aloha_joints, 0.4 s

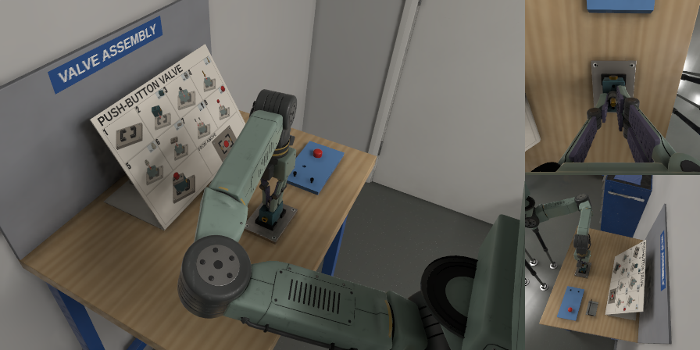R joints -28 103 77 108 74 97 8, 629 -219 935, 0 -1 -100, -100 2 0, 13. Torso joints 617. Base. Camera 340 411 1628, 33 -67 -67, -88 -47 3
[-0.481, 1.795, 1.352, 1.884, 1.286, 1.699, 0.141, 0.11, 0.617, 0.000, 0.000, 0.000]

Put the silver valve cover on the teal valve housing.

[-0.481, 1.795, 1.352, 1.884, 1.286, 1.699, 0.141, 0.21, 0.617, 0.000, 0.000, 0.000]
